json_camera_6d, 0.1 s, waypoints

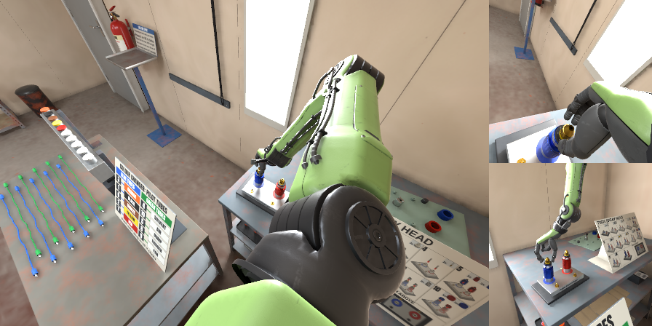R 68 23 835, -10 66 75, -10 -76 65, 32, tips 15 23 124, 24 70 125, 7 70 125, -10 40 65. Base. Head -52 50. Camera 1641, 0 -64 -77
{"arm": {"position": [0.068, 0.023, 0.835], "rotation": [-0.989, 0.008, -0.145, -0.101, -0.755, 0.647], "gripper": 0.032, "thumb": [0.015, 0.023, 0.124], "index": [0.024, 0.070, 0.125], "middle": [0.007, 0.070, 0.125], "ring": [-0.010, 0.040, 0.065]}, "base": [0.000, 0.000, 0.000], "head": [-0.909, 0.873]}

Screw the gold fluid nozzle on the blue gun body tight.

{"arm": {"position": [0.067, 0.023, 0.835], "rotation": [-0.960, 0.213, -0.180, -0.279, -0.727, 0.628], "gripper": 0.031, "thumb": [0.015, 0.022, 0.124], "index": [0.024, 0.070, 0.125], "middle": [0.007, 0.070, 0.125], "ring": [-0.010, 0.041, 0.065]}, "base": [0.000, 0.000, -0.001], "head": [-0.904, 0.876]}
